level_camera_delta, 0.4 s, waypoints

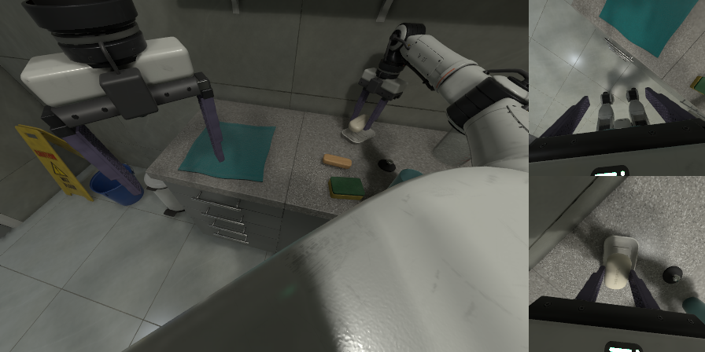R 366 401 576, -5 100 -3, 49 0 -87, 54. L -142 223 192, 0 100 0, 86 0 51, 128. Camera 477, 0 79 62, 100 0 0

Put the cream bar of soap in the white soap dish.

R511507501500496499494 L500500500
